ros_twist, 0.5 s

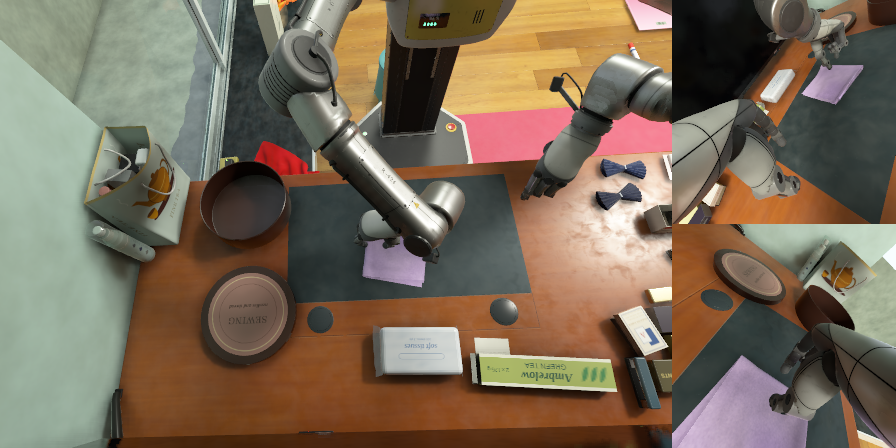R 628 -219 54, 0 0 -100, -15 -99 0, 20, tips 14 26 134, 17 76 135, 7 47 80, -11 43 71. L 541 120 153, 0 0 -100, -82 57 0, 32, tips 13 -18 134, 16 -83 136, 6 -47 80, -11 -43 72. Camera 882 -266 856, -36 -5 -93, 3 100 -7

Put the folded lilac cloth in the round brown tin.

right_twist: {linear: {x: -0.005, y: 0.006, z: -0.060}, angular: {x: 0.00, y: 0.00, z: 0.00}}
right_gripper: {position: 0.019}
right_thumb: {thumb_x: 0.000, thumb_y: 0.000, thumb_z: 0.000}
right_index: {index_x: 0.000, index_y: 0.000, index_z: 0.000}
right_middle: {middle_x: 0.000, middle_y: 0.000, middle_z: 0.000}
right_ring: {ring_x: 0.000, ring_y: 0.000, ring_z: 0.000}
left_twist: {linear: {x: 0.000, y: 0.000, z: 0.000}, angular: {x: 0.00, y: 0.00, z: 0.00}}
left_gripper: {position: 0.032}
left_thumb: {thumb_x: 0.000, thumb_y: 0.000, thumb_z: 0.000}
left_index: {index_x: 0.000, index_y: 0.000, index_z: 0.000}
left_middle: {middle_x: 0.000, middle_y: 0.000, middle_z: 0.000}
left_ring: {ring_x: 0.000, ring_y: 0.000, ring_z: 0.000}
